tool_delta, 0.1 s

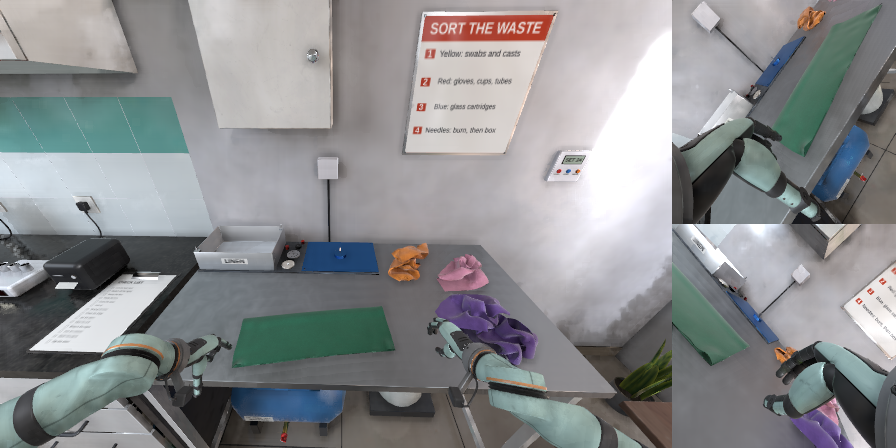R 245 523 337, -7 90 42, -16 -43 89, 26, tips 13 20 105, 18 59 105, 3 59 105. L -273 527 278, 0 100 0, -25 0 -97, 61, tips 12 10 103, 13 -89 104, 5 -37 62. Base. Head 2 27. Camera 600, 0 49 87, 100 0 0

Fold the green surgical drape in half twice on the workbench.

R500500500500500500501t500499500i500500500 L494486499501501515501t500500500i500500500m500500500
